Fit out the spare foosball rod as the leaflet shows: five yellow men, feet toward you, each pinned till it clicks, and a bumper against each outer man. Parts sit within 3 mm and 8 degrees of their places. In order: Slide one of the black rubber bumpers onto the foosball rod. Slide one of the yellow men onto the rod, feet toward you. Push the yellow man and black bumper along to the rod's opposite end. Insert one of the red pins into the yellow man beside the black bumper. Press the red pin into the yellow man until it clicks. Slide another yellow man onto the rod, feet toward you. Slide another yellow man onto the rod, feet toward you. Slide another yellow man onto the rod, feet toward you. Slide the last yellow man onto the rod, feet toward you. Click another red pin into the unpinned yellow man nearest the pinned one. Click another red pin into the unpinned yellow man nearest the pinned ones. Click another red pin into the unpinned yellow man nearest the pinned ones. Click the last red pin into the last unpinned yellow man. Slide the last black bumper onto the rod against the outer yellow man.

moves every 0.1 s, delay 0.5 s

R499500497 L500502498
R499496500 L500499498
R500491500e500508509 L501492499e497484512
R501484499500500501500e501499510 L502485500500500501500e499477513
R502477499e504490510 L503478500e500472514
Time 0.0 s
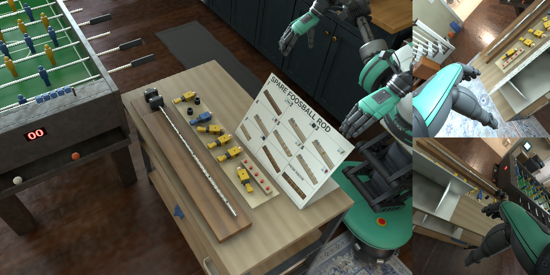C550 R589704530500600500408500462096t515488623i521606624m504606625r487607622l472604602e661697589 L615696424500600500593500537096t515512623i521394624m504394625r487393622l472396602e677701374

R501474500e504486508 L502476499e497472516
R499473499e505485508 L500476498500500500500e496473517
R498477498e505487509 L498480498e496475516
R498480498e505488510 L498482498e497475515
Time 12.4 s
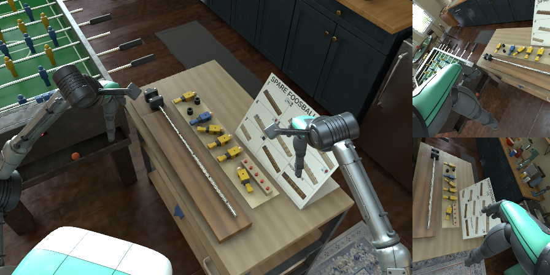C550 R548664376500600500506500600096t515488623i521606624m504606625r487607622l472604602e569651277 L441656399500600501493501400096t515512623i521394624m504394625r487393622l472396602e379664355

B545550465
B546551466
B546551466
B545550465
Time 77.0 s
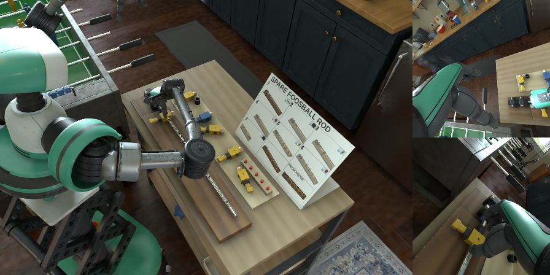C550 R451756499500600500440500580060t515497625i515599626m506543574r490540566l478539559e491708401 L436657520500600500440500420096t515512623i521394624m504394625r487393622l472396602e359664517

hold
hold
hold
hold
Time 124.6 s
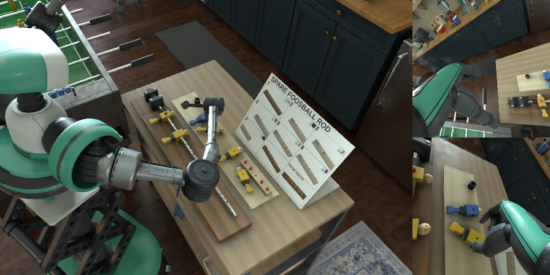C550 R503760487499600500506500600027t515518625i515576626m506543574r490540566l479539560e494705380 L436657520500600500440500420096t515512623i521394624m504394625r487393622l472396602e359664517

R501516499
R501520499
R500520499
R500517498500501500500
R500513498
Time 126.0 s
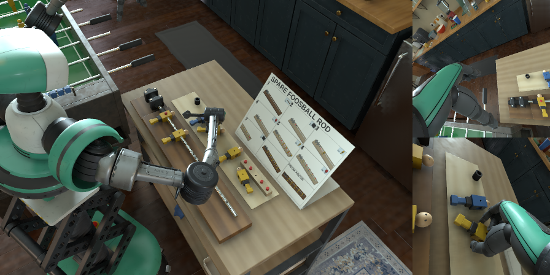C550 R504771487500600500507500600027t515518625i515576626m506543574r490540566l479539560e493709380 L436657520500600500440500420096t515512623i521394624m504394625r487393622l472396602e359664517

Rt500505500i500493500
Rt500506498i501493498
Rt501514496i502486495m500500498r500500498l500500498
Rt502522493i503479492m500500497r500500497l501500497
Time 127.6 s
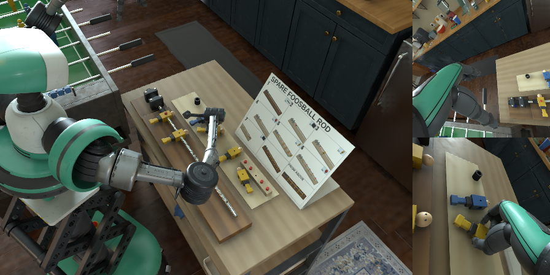C550 R504771486500600500507500600015t515526624i515567625m507544565r491541558l479540553e493709380 L436657520500600500440500420096t515512623i521394624m504394625r487393622l472396602e359664517

R505481459500494500500r500501499l500500499
R509490448500492500500
R511496442499491500500
R511499440499490501500
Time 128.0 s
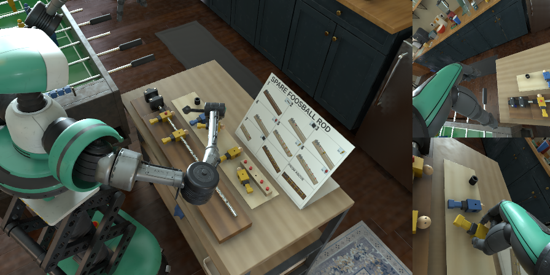C550 R504760484500600500506500600015t515526624i515567625m507544563r490542557l478541552e494705376 L436657520500600500440500420096t515512623i521394624m504394625r487393622l472396602e359664517

R511500440500490501500
R511501440500491501500
R511503440499491501500
R512505441499491500500
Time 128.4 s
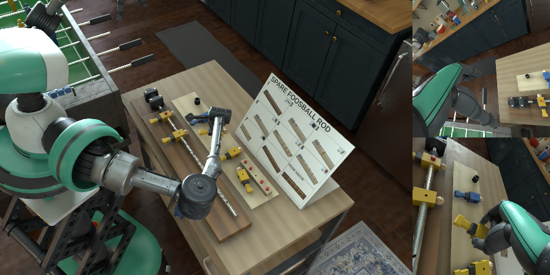C550 R507755463501600500495500600015t515526624i515567625m507545563r490542556l478542551e491696358 L436657520500600500440500420096t515512623i521394624m504394625r487393622l472396602e359664517

R513505441500491500500e481483477
R513504440500491501500
R513502439499491501500
R512501438499490500500
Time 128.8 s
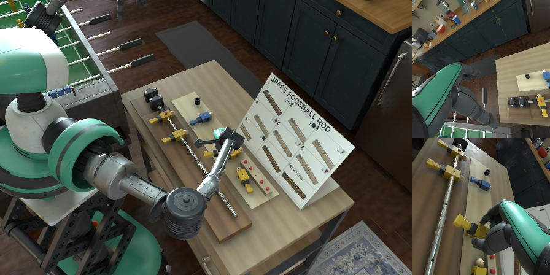C550 R512755438501600500481500598015t515526624i515567625m507545563r490542556l478542551e483685343 L436657520500600500440500420096t515512623i521394624m504394625r487393622l472396602e359664517

R512499438500490500500
R512500439499491501500
R512502443499492501500
R509508453499492500500
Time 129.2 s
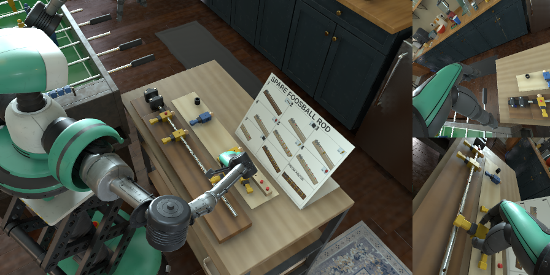C550 R517757412501600501468500595015t515526624i515567625m507545563r490542556l478542551e475678334 L436657520500600500440500420096t515512623i521394624m504394625r487393622l472396602e359664517

R505514465499494500500
R502517480499496500500
R500515492
R499509499
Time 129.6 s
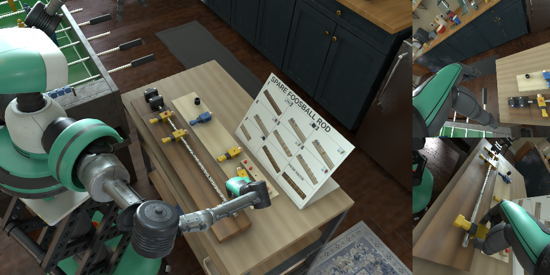C550 R522757387500600501456499590015t515526624i515567625m507545563r490542556l478542551e470675330 L436657520500600500440500420096t515512623i521394624m504394625r487393622l472396602e359664517

hold
hold
hold
R499500500
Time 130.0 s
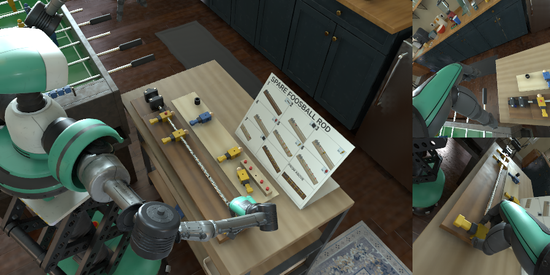C550 R524763377501600501450500587015t515526624i515567625m507545563r490542556l478542551e471676330 L436657520500600500440500420096t515512623i521394624m504394625r487393622l472396602e359664517

R497502501501501499500
R496503502t501521494i504478493r500501500
R496502502
R497501503
R498500503
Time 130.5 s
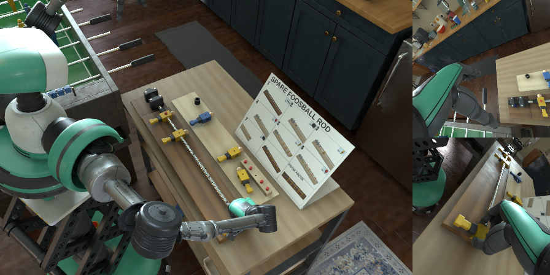C550 R523764377501600500450500587015t515526624i515567625m507545563r490542556l478542551e471677330 L436657520500600500440500420096t515512623i521394624m504394625r487393622l472396602e359664517

R498500504
R498501504
R497500504
R497500504
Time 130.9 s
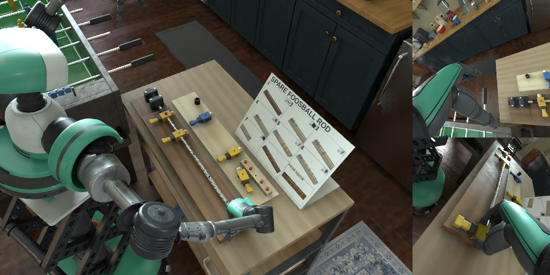C550 R522765378502600501451500587015t515526624i517566626m507545563r490543556l478542551e471676330 L436657520500600500440500420096t515512623i521394624m504394625r487393622l472396602e359664517

R497500504
R496500505
R496500505
R496500504
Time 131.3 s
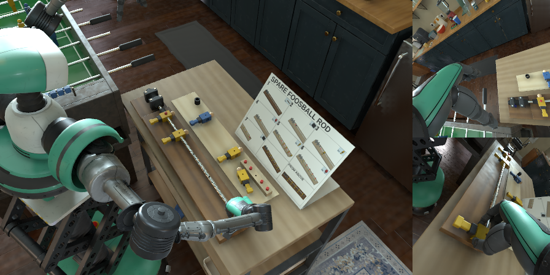C550 R521765379502600501451500587015t515525624i517566625m507545563r490543556l478542551e471676330 L436657519500600500440500420096t515512623i521394624m504394625r487393622l472396602e359664517

R497500503
hold
R498500500
hold
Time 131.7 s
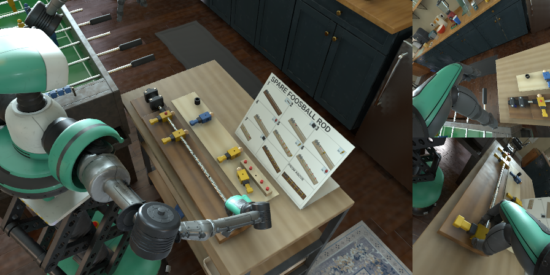C550 R520765381502600501451500587016t515525624i516566625m507545563r490543556l478542551e471676330 L436657520500600500440500420096t515512623i521394624m504394625r487393622l472396602e359664517

Rt503523493i502480493
Rt502517495i501485495
Rt501506499i501495499
R499500500t500499500i501500500
R499500500t500499500i501501500
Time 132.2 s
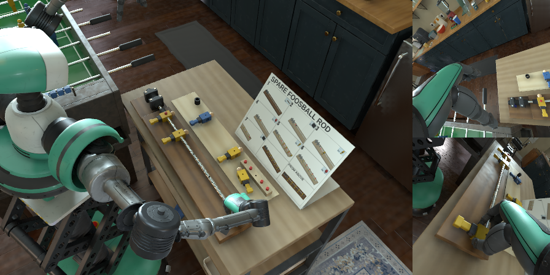C550 R520765382502600501451500587016t515525624i516566625m507545563r490543556l478542551e470676330 L436657520500600500440500420096t515512623i521394624m504394625r487393622l472396602e359664517

Rt500498500i501501500
Rt500498500i500502500
Rt500495500i500506500m500500502r500499501l500499501
Rt500494500i499508500m500499506r500500503
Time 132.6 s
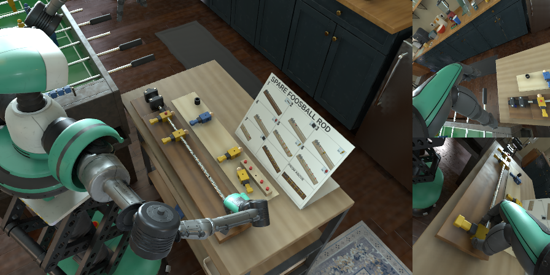C550 R520765382502600501451500587018t515523625i516567626m507545563r490543556l478542551e470676330 L436657520500600500440500420096t515512623i521394624m504394625r487393622l472396602e359664517

Rt500497500r500499504l501498505
Rm500500506r500497504l501499504
R499499502m500500506r500498505
R495497509500498501500r500500504l500500502
R489496519499496501500r500501503
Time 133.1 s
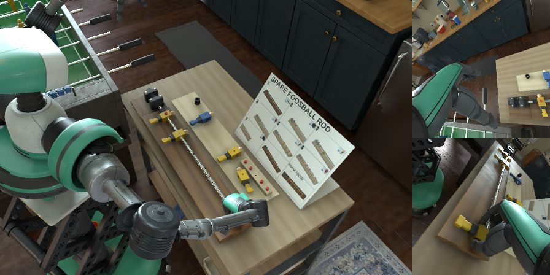C550 R519765382501600501451500587026t515518625i516573626m507544565r490542557l478541552e470676330 L436657520500600500440500420096t515512623i521394624m504394625r487393622l472396602e359664517

R480499533499493501500r500500502l500500502
R473501544500492501500r500500502
R470501551500494500500i499500500l500500502
R469500554500496500500r500500501
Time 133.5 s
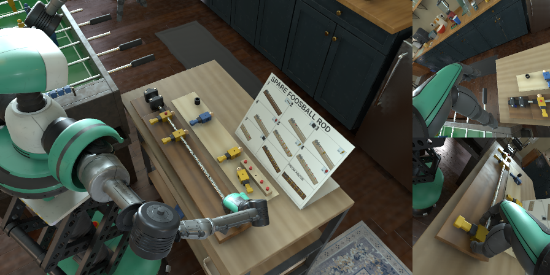C550 R519765384501600501450499586028t515517624i516576626m507544573r490540563l478540556e471676330 L436657519500600500440500420096t515512623i521394624m504394625r487393622l472396602e359664517

R468500555l501500501
R469500555l501500501
R470500554
R471500552
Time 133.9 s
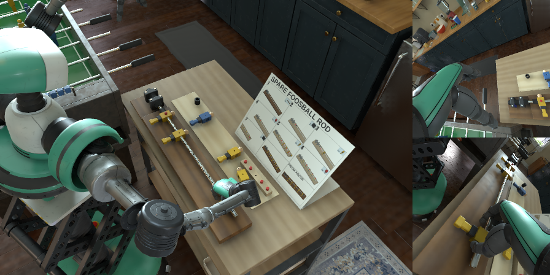C550 R508765401500600500442500581028t515517625i515576626m507544574r490541566l478539558e474677332 L436657520500600500440500420096t515512623i521394624m504394625r487393622l472396602e359664517

R473499546
R476499540
R481499533
R486499526
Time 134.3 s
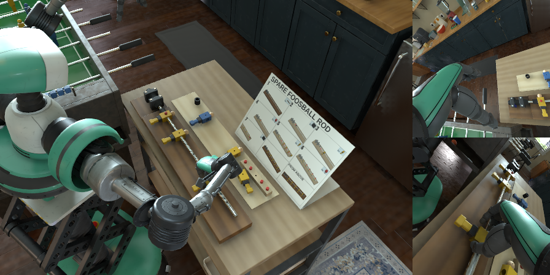C550 R495765425500600500440500580028t515517625i515576626m507544574r490541566l479539559e480683339 L436657520500600500440500420096t515512623i521394624m504394625r487393622l472396602e359664517

R490499517
R494499510
hold
hold
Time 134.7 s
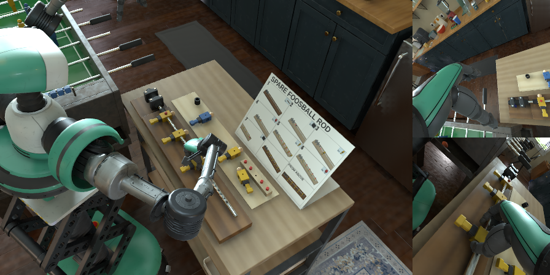C550 R485765442500600500440500580028t515517625i515576626m507544574r490541566l479539560e487690348 L436657520500600500440500420096t515512623i521394624m504394625r487393622l472396602e359664517

hold
hold
hold
hold
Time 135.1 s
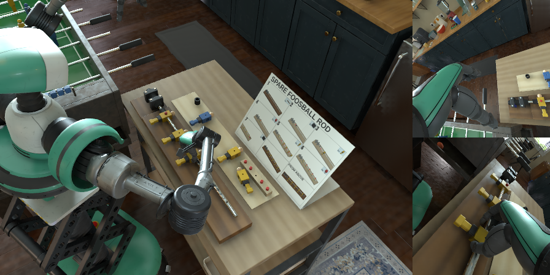C550 R482765448500600500440500580028t515517625i515576626m507544574r490541566l479539560e488693351 L436657520500600500440500420096t515512623i521394624m504394625r487393622l472396602e359664517

hold
R500491499
R502481497500501500500
R504477495500504500500
R508480494500509500500
R516488492500519500500
R524496490500528500500
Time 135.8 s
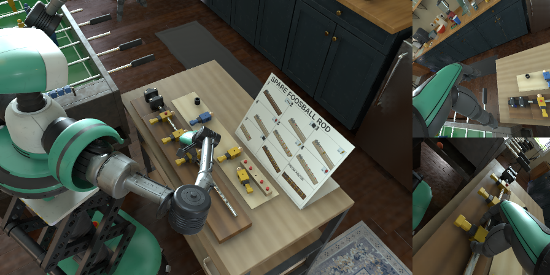C550 R482765448500600500440500580028t515517625i515576626m507544574r490541566l479539560e488692351 L436657520500600500440500420096t515512623i521394624m504394625r487393622l472396602e359664517

R528500489500532500500
R530501489500534500500
R529501488500535500500e489491486
R527502488500535500500
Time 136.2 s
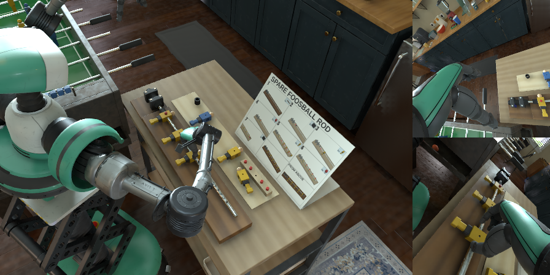C550 R484756446500600501449500586028t515517625i515576626m507544574r490541566l479539560e485687345 L436657520500600500440500420096t515512623i521394624m504394625r487393622l472396602e359664517

R527502487500535499500
R528502486500534499500
R529501488500535500500
R530500488500535500500
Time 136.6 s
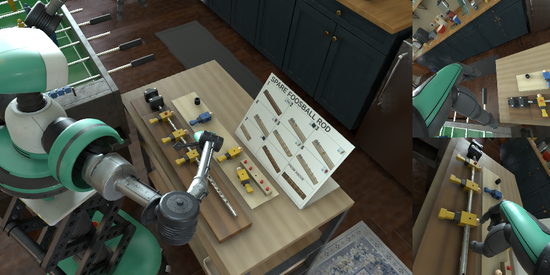C550 R497756441500600500495500600028t515517625i515576626m507544574r490541566l479539560e480682339 L436657520500600500440500420096t515512623i521394624m504394625r487393622l472396602e359664517

R532501487500535499500
R535502486499535499500
R539506484499532500500
R540508484500528500500
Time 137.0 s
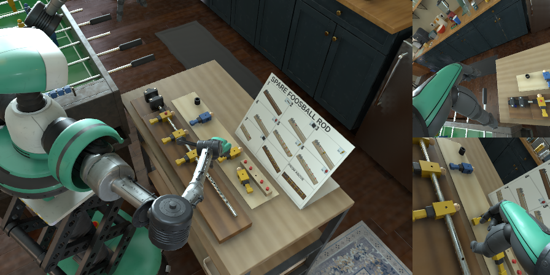C550 R509757435500600500545500589028t515517625i515576626m507544574r490541566l479539560e478680336 L436657520500600500440500420096t515512623i521394624m504394625r487393622l472396602e359664517

R532508488499520499500
R520505493499511499500
R509502497499505499500
hold
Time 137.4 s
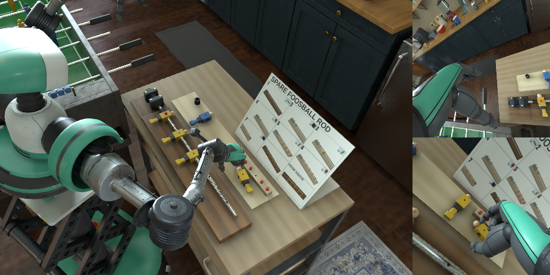C550 R523758430500600501583500555028t515517625i515576626m507544574r490541566l479539560e480682338 L436657520500600500440500420096t515512623i521394624m504394625r487393622l472396602e359664517

R500500500500500500500
hold
hold
R498508498
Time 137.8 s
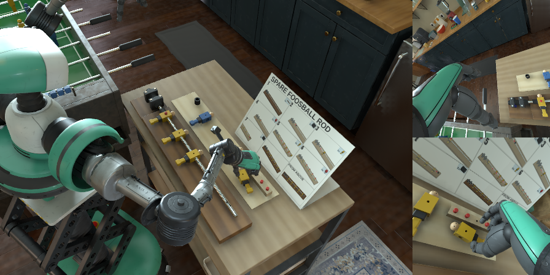C550 R535761425500600501594500533028t515517625i515576626m507544574r490541566l479539560e482684341 L436657520500600500440500420096t515512623i521394624m504394625r487393622l472396602e359664517

R496515497
R497518498
R498518499
R499516500
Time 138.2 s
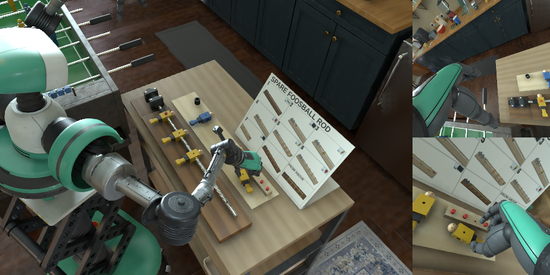C550 R535761425500600501595500532028t515517625i515576626m507544574r490541566l479539560e482685341 L436657520500600500440500420096t515512623i521394624m504394625r487393622l472396602e359664517

R500512500
hold
R500504499499500500500i500503500
Ri500503500
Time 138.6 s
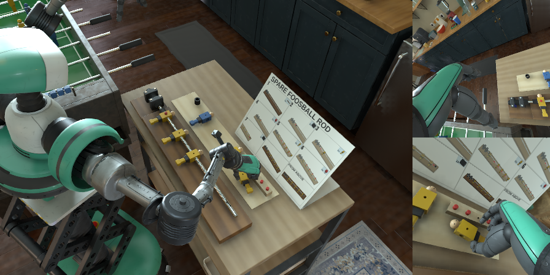C550 R534767424500600500595500532028t515517625i515576626m507544574r490541566l479539560e483686342 L436657520500600500440500420096t515512623i521394624m504394625r487393622l472396602e359664517

hold
Rt500503500i500499500
Rt500505500i500496500
Rt500505500
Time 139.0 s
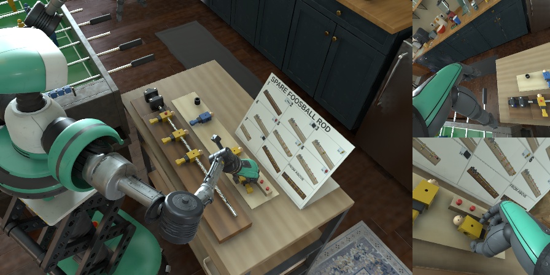C550 R534771424500600500595500532027t515517625i515574625m507544574r490541566l479539560e484687343 L436657520500600500440500420096t515512623i521394624m504394625r487393622l472396602e359664517

Rt500505500i500496500
Rt500505500i500496500
Rt500505500i500496500
Rt500501500i500499500
Rt500508498i501492498m499500499r500500499l500500499
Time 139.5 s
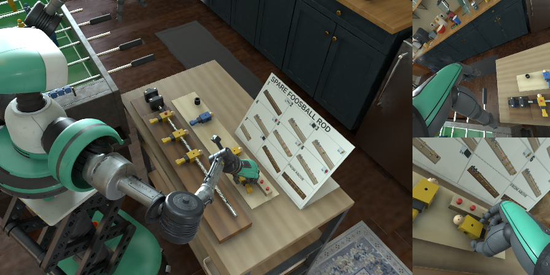C550 R534771424501600500595500532022t515521625i515571625m507544574r490541566l479539560e484687343 L436657520500600500440500420096t515512623i521394624m504394625r487393622l472396602e359664517

Rt501516496i502484496m500500497r500500497l500500497
Rt502521493i503479493
Rm500500497r500500497l501500497
Rt502521493i503479493m500500497r500500497l501501498
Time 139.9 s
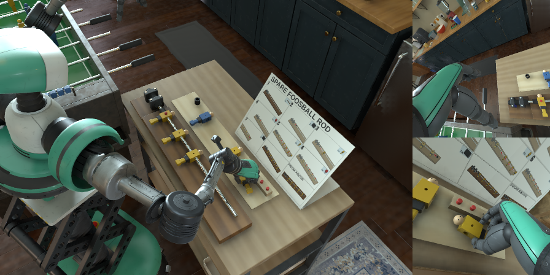C550 R534771424500600500595500532017t515524625i515569626m507544574r490541566l479539560e484687343 L436657520500600500440500420096t515512623i521394624m504394625r487393622l472396602e359664517

Rt502521494m500500497l501501498
Rm500500497r500500497l500500498
hold
R500497500m500500497r500500497l500500498
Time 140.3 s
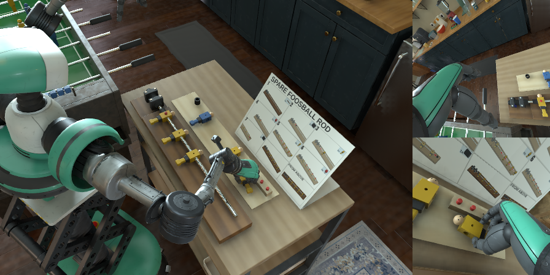C550 R534771424500600500595500532014t515526624i515567625m507544570r490541562l479539556e484687343 L436657520500600500440500420096t515512623i521394624m504394625r487393622l472396602e359664517

R500489500
R499479500500501500500m500500497r499501498l500501498
R498468495500504500500
R497462488500509500500
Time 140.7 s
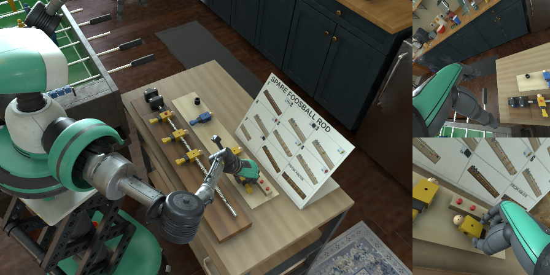C550 R534771424500600500595500532015t515526624i515567625m507544567r491540560l479540554e484687343 L436657520500600500440500420096t515512623i521394624m504394625r487393622l472396602e359664517

R495470475500519500500m500501499r500501499l500501499
R491484462500529501500e486491484
R489494455500535501500
R489500453500537500500r500501499
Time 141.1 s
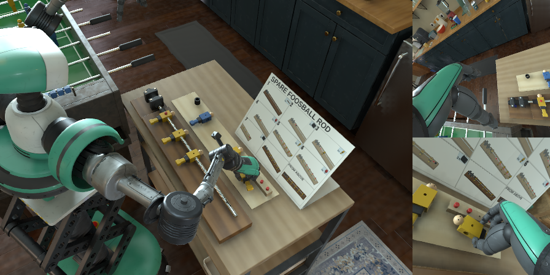C550 R534763423501600500595500530015t515526624i515567625m507544564r490541557l479541552e482684341 L436657520500600500440500420096t515512623i521394624m504394625r487393622l472396602e359664517

R490503453499538500500
R491504454499538501500
R491503453499537501500
R490503454500537500500
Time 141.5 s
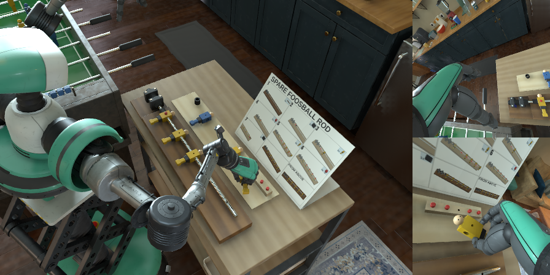C550 R531754409500600500600500492015t515526624i515567625m507545563r490542556l478542551e476679334 L436657520500600500440500420096t515512623i521394624m504394625r487393622l472396602e359664517

R491507461500533500500
R492513470499527501500
R493517483499517501500
R495516494499508500500
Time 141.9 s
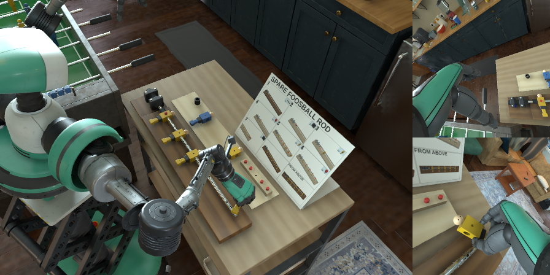C550 R527756389500600500581500441015t515526624i515567625m507545563r490543556l478542551e472677331 L436657520500600500440500420096t515512623i521394624m504394625r487393622l472396602e359664517

R497510499
hold
hold
hold
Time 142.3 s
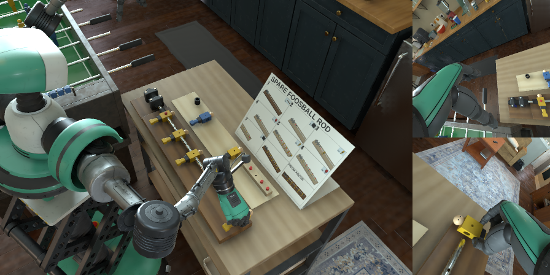C550 R523760376500600500552500414015t515526624i515567625m507545563r490543556l478542551e472676331 L436657519500600500440500420096t515512623i521394624m504394625r487393622l472396602e359664517

R500500501
R499502502500499499500
R498504502499499497500
R497505502499498497500
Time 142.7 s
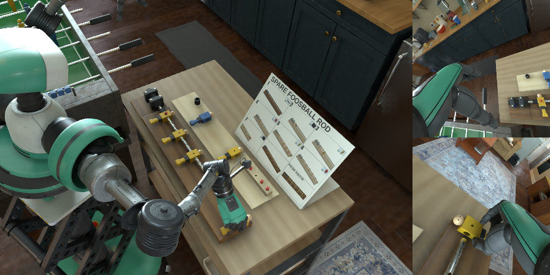C550 R523763376500600500550500413015t515526624i515567625m507545563r490543556l478542551e473677332 L436657520500600500440500420096t515512623i521394624m504394625r487393622l472396602e359664517

R497503503500499498500
R497501503500500499500
R498501503
R498501504
R498500504
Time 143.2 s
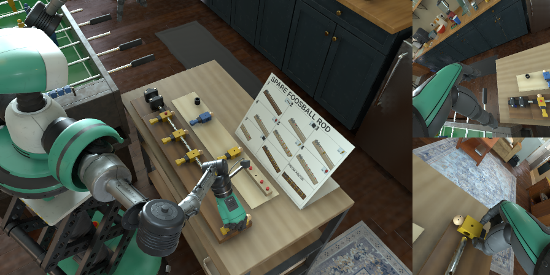C550 R522764377503600499551498414015t515526624i515567625m507545563r490543556l478542551e474677332 L436657520500600500440500420096t515512623i521394624m504394625r487393622l472396602e359664517

R498500504
R498501504
R497501504
R497500504
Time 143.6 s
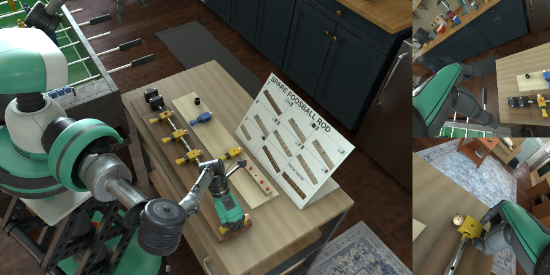C550 R521765378504600499551497414015t515526624i515567625m507545563r490543556l478542551e474678333 L436657520500600500440500420096t515512623i521394624m504394625r487393622l472396602e359664517

R498500504
R498501504
R498500504
hold
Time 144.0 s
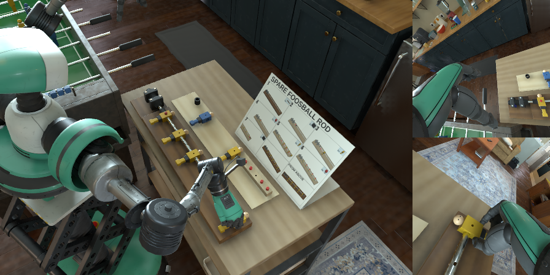C550 R520765380504600499551497414015t515526624i515567625m507545563r490543556l478542551e475678333 L436657520500600500440500420096t515512623i521394624m504394625r487393622l472396602e359664517

hold
hold
Rt501512497i502488497
Rt500501500i500499500
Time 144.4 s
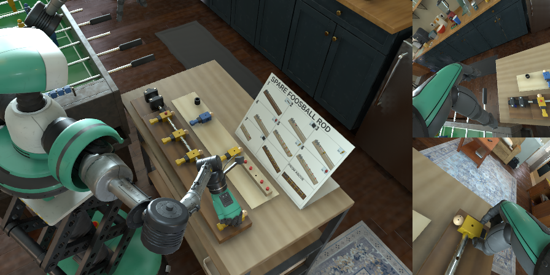C550 R519765381504600499551497414015t515526624i515567625m507545563r490543556l478542551e476679334 L436657520500600500440500420096t515512623i521394624m504394625r487393622l472396602e359664517

Rt500499500i500501500
Rt500498500i500501500
Rt500498500i500501500
Rt500498500i500502500
Rt500494500i500507500m500499504r500498502l500499501
